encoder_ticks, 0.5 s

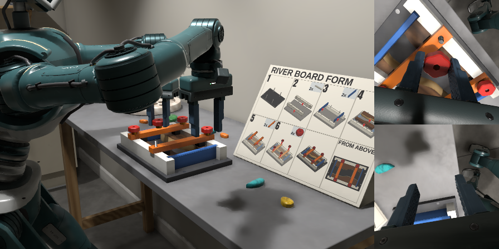R joints 102 52 -89 108 -80 98 -54, 430 -220 183, 0 0 -100, -93 -36 0, 51. L joints 89 18 -80 112 92 -99 149, 351 9 140, 0 0 -100, -82 57 0, 34. Torso joints 388. Base. Camera 224 -1055 456, 18 94 -29, 98 -20 -2
3209,2635,1040,3278,1143,3162,1436,51,3058,2251,1135,3321,3097,919,3746,34,388,0,0,2048

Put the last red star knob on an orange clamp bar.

3209,2635,1040,3278,1143,3162,1436,51,3033,2237,1110,3343,3066,939,3797,0,388,0,0,2048
